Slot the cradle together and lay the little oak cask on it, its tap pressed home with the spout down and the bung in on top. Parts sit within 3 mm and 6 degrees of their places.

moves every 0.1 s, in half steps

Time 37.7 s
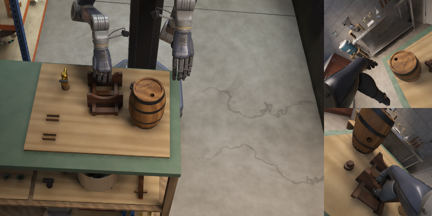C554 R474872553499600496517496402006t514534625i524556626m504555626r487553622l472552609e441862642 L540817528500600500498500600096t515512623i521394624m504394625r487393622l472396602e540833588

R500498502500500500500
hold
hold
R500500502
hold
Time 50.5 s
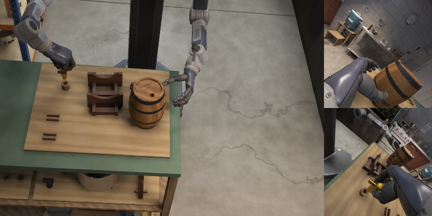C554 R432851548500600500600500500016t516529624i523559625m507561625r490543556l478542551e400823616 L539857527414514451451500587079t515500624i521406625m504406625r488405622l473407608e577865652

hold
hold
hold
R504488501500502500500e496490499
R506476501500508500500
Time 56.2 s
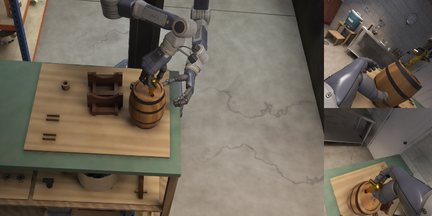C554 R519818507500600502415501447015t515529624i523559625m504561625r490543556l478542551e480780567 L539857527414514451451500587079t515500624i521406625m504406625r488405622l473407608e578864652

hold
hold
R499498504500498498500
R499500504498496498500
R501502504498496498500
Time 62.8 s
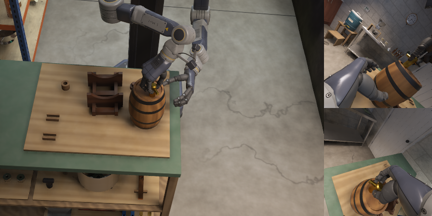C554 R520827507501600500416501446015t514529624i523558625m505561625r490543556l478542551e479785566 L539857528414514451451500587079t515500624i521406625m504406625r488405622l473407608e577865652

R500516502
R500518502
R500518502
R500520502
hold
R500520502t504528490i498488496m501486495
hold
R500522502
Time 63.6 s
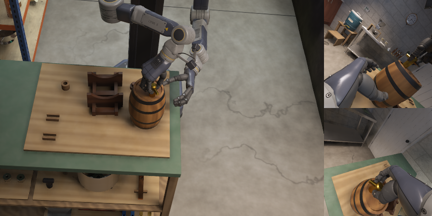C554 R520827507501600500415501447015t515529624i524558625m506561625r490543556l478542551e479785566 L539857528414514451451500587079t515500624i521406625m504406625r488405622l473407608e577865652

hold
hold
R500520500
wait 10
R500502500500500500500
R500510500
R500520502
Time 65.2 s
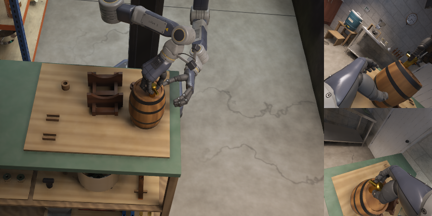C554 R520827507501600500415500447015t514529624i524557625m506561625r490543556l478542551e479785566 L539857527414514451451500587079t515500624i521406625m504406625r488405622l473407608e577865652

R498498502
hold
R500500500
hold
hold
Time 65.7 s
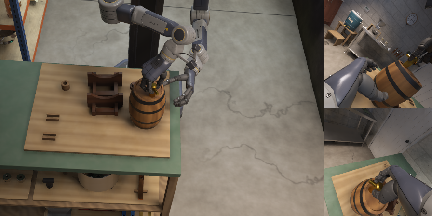C554 R520827507501600500415501447015t515529624i524558625m506562625r490543556l478542551e479785566 L539857527414514451451500587079t515500624i521406625m504406625r488405622l473407608e577865652

hold
hold
hold
R500498500
hold
R500496500500500498500
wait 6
R500496502
R500494502
hold
R501492504m499484493
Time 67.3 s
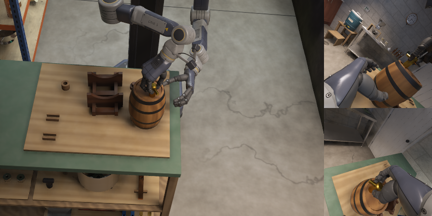C554 R520827507501600501415501447015t515529624i524558625m506562626r490543556l478542551e479785566 L539857527414514451451500587079t515500624i521406625m504406625r488405622l473407608e577865652

hold
R498490502
hold
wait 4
R499494504t502514496i499493498m501492497
R499496504t499500500i500499500m500499500
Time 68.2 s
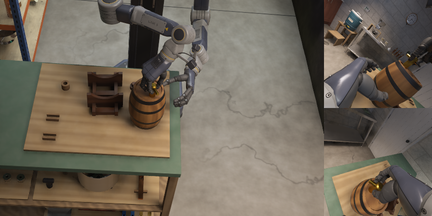C554 R520827507501600500416501446016t515529624i524558625m505562626r490543556l478542551e478785566 L539857527414514451451500587079t515500624i521406625m504406625r488405622l473407608e578865652

Rt500499500i500502500m500501500
Rt500498500i499503500m499503500
Rt500497499i500504499m500504499 L498500502
Rt500493500i500510500m500507499r500499502l500499501
Rt500486500i499515499m501514499r500498505l501497503
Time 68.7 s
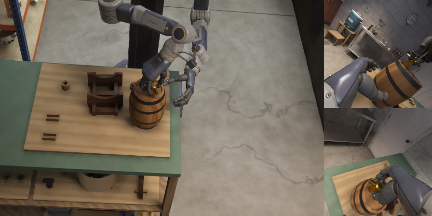C554 R520826508501600500416501447030t514523624i524567625m504569626r490543557l478541551e478785566 L539857527414514451451500587079t515500624i521406625m504406625r488405622l473407608e577865652

Rt501480500i499522500m501519500r500499504l501498505
Rt501477500i500525500m501522500r500498506
Rt501485500i500518500m501516500r500499505l500500502
Rr500499504l500500502
Rt500498500
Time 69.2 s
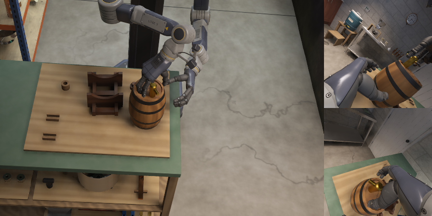C554 R520826507501600500415501447080t515499624i524594625m506594626r490540565l478539557e478785566 L539857527414514451451500587079t515500624i521406625m504406625r488405622l473407608e577865652

Rr500500502l500500502
hold
R498498502l501500502
R498488502
R498476502
R498462502
R496452503500498498500
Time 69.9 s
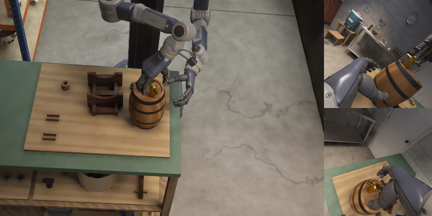C554 R520822507501600500415501447080t515499624i524594625m506594625r490540566l479539559e479783566 L539857527414514451451500587079t515500624i521406625m504406625r488405622l473407608e577865652

R488450501498492490500
R475458497496486482500
R464472495494482479500e417494493
R462486494493480475500e405502497
R464494495495480475500e412516500
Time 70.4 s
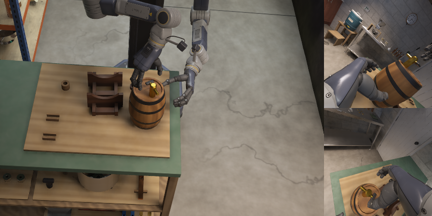C554 R514812506517598497424512435080t515499624i524594625m506594625r490540566l479539559e462780565 L539857527414514451451500587079t515500624i521406625m504406625r488405622l473407608e577865652

R467498497495480475500
R468502494495478475500
R466504493493478475500
R466504493492480473500
R466504495494480473500
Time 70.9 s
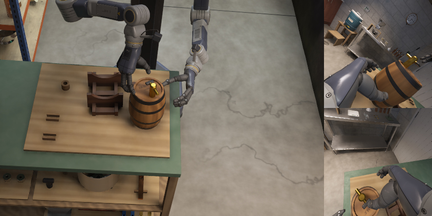C554 R506813504541591497444523421080t515499624i524594625m506594625r490540566l479539559e440789568 L539857527414514451451500587079t515500624i521406625m504406625r488405622l473407608e577865652

R468502494495480475500
R468502494493480475500
R468504494493480475500e449540529
R470506494495480475500e459546529
R471508496495480475500e469550527
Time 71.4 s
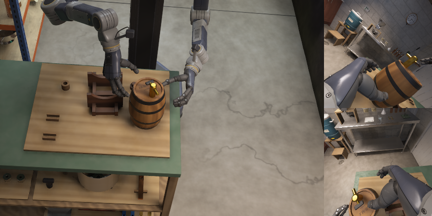C554 R498814502562578503467529410080t515499624i524594625m506594625r490540566l479539559e426801576 L539857527414514451451500587079t515500624i521406625m504406625r488405622l473407608e577865652

R473510496493480475500
R476512495493480475500
R479514496495478475500
R481516498495478475500
R483518497493480475500
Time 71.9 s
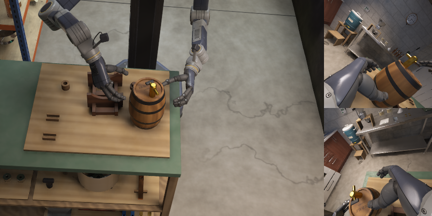C554 R492817500578561513493529405080t515499624i524594625m506594625r490540566l479539559e422815582 L539857527414514451451500587079t515500624i521406625m504406625r488405622l473407608e577865652

R487520499492480473500
R489522498493480475500
R494528499493480475500
R498532502495480475500
R503536504495480475500
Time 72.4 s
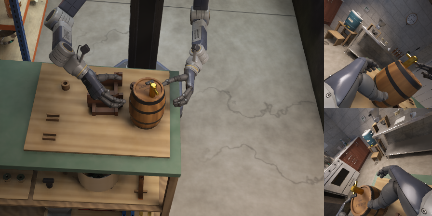C554 R490824500587542526518521404080t515499624i524594625m506594625r490540566l479539559e426826585 L539857527414514451451500587079t515500624i521406625m504406625r488405622l473407608e577865652

R509538504493480475500
R511542506493480475500
R512544508493480475500
R514540507494482479500
R513534505494484481500
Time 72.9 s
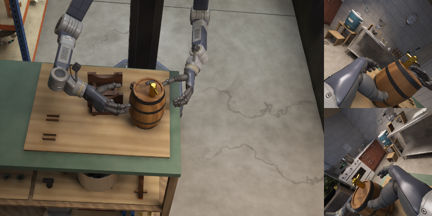C554 R493834501588523540540508409080t515499624i524594625m506594625r490540566l479539559e436831582 L539857527414514451451500587079t515500624i521406625m504406625r488405622l473407608e577865652

R509528504497486484500
R507524505498488488500
R507516505496492491500
R505512505496494493500
R503504505
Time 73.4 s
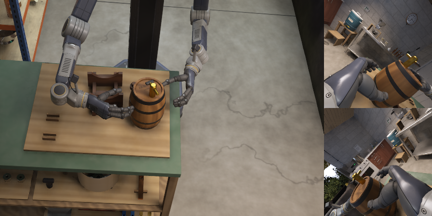C554 R494840502586514549549500413080t515499624i524594625m506594625r490540566l479539559e443826577 L539857527414514451451500587079t515500624i521406625m504406625r488405622l473407608e577865652

hold
hold
hold
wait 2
R503498504
hold
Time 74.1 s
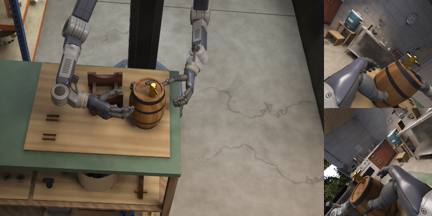C554 R495841502586514549549500413080t515499624i524594625m506594625r490540566l479539559e443827577 L539857527414514451451500587079t515500624i521406625m504406625r488405622l473407608e577865652

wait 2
B500500501
R495498505500502500500 L496498501500502500500 B500499503
R489498506500504500500 L492498500 B500497507
R483498506500504500500 L487500498500504500500 B500496510
R479498506500504500500 L483500495500506500500 B499495513
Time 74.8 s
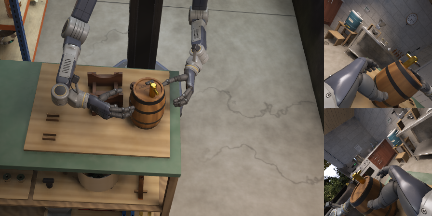C554 R495841502586514549549500413080t515499624i524594625m506594625r490540566l479539559e442829577 L539857527414514451451500587079t515500624i521406625m504406625r488405622l473407608e575865652

R475498509500506500500 L481498495500506500500 B499494516
R473498511500508500500e475516521 L479498496500508500500 B499494518
R469498509500508500500e473512521 L477498496500508500500 B500493520
R467500509500508500500 L477498493500508500500 B500492521
R467498508500508500500 L475500491500508500500 B499492522
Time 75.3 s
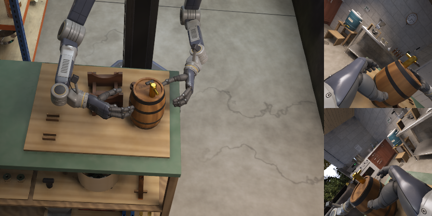C554 R494841502586514549549500413080t515499624i524594625m506594625r490540566l479539559e437833578 L539857527414514452451500587079t515500624i521406625m504406625r488405622l473407608e564866651

R467498510500510500500 L475500493500508500500 B499493521
R471496511500508500500 L478498496500510500500 B500493520
R473498510500508500500 L480498496500508500500 B500493519
R476500508500506498500 L481500493500506500500 B499493518
R478500507500506498500 L484500497500506500500 B499494515
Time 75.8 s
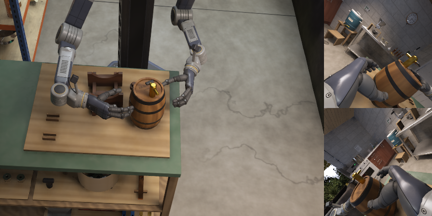C554 R494841502586514549549500413080t515499624i524594625m506594625r490540566l479539559e435838578 L538857527414514452451500587079t515500624i521406625m504406625r488405622l473407608e555866650

R482498507500504500500 L486498499498506500500 B500496512
R486498506500504502500 L492498500 B500497509
R496498504 L498498500500502500500 B500498506
hold
L500500502
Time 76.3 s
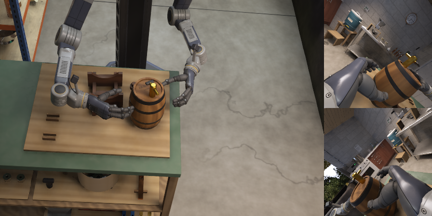C554 R494841502586514549549501413080t515499624i524594625m506594625r490540566l479539559e434840578 L538857527413514452451500587079t515500624i521406625m504406625r488405622l473407608e552865649

hold
hold
hold
R502504502 L498498502
R502512504 L496498500
R502518504 L494498498
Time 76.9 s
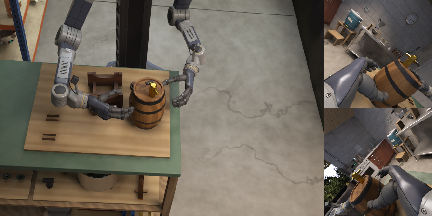C554 R494842503586514549549500413080t515499624i524594625m506594625r490540566l479539559e435840578 L538857527413514452451500587079t515500624i521406625m504406625r488405622l473407608e552865649

R502524504 L490500498
R504532504 L488500496
R506536506 L486498494
R508536508 L486498494
R508534508 L488498494
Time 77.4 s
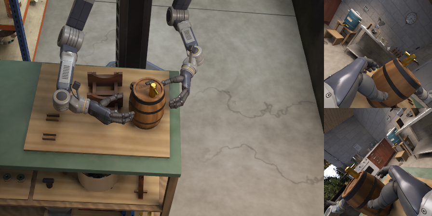C554 R495851503586514549549501413080t515499624i524594625m506594625r490540566l479539559e437842579 L534857525414514452451500587079t515500624i521406625m504406625r488405622l473407608e550865648

R510530508 L488498496
R514524510 L490498496
R516512510 L492498498
R518504510 L494498498
R516500510 L496498500
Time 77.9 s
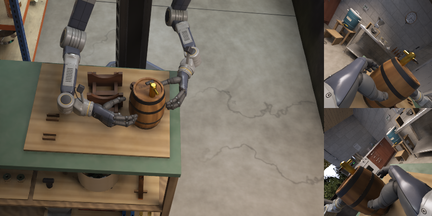C554 R499857505586514549549500413080t515499624i524594625m506594625r490540566l479539559e439844580 L532857523413514452451500587079t515500624i521406625m504406625r488405622l473407608e549865647

R510498508 L498498500
R504498504
L498500502
hold
hold
R502498504
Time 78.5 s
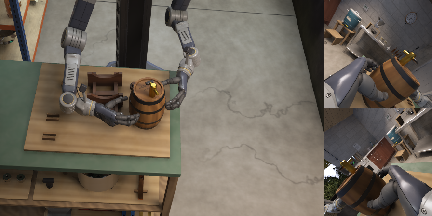C554 R500857506586514549549501413080t515499624i524594625m506594625r490540566l479539559e439845581 L531857523414514452451500587080t515500624i521405625m504406625r488405622l473407608e549865647

R506498506 L496498500i500501500
R510498508 L490498496
R512498510 L486498494i500502501
R514498512 L484500496
R516500512i500498501 L482500496i500504501
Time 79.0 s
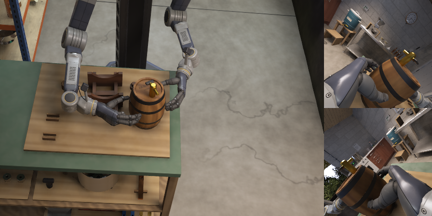C554 R502857506587514548548501412083t515498624i524597625m506596625r490540566l479539559e439846582 L530857522414514451450500587085t515504624i521403625m504404625r488405622l473407608e548865646

R518500514i500497501 L478500494m500502500
R518500514t500503500i500495501m501497500 L476500494t501495501i500506501
R518500516t501507501m501497500 L474498494
R518500516t501512502i500493502m500495501r500500498l500500499 L474498494t501491502i500504501r500505500l499501500
R520500516t502512502r500500497l500500498 L472500494t501486502i500506501
